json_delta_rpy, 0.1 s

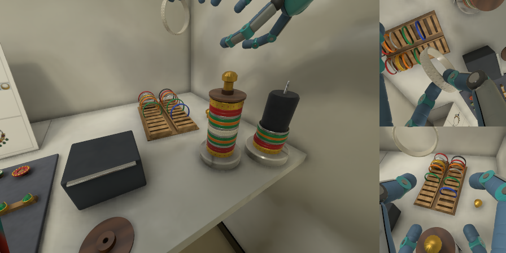R 457 165 1083, 20 86 -48, 56 -50 -67, 78, tips 0 -45 123, 46 0 123, 0 46 123, -46 0 123. L 448 287 1135, 0 0 -100, -16 -99 0, 7, tips 0 10 123, 80 0 120, 0 -11 123, -80 0 120. Base. Head 34 31. Camera 151 51 1064, 70 48 -52, 56 -83 0

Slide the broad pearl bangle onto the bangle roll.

{"right": {"position": {"x": -3.1, "y": 7.1, "z": 2.4}, "rotation": {"roll": 3.5, "pitch": -1.3, "yaw": 0.6}}, "left": {"grip": 0.00}}
